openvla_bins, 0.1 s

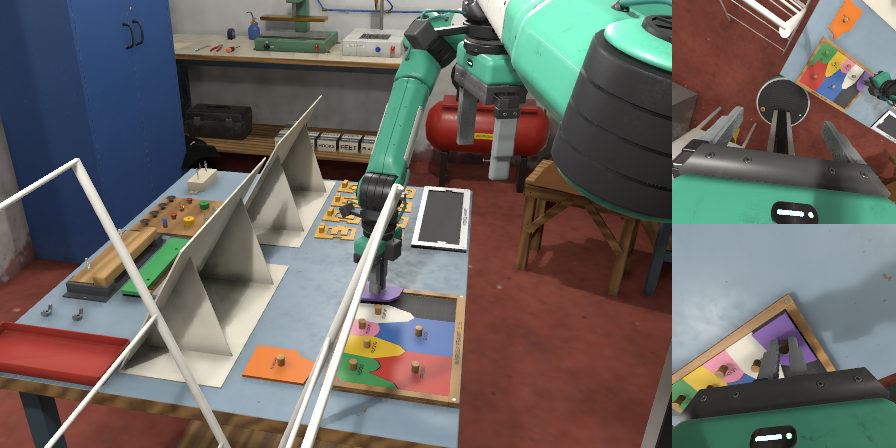R 86 127 1300, 1 90 45, 59 -36 72, 13. L 177 -89 763, 0 89 45, -13 -45 89, 110. Base. Camera 735, 0 -89 -45

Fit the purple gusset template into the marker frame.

127 129 128 128 128 128 1 128 128 128 128 128 128 255 128 128 128
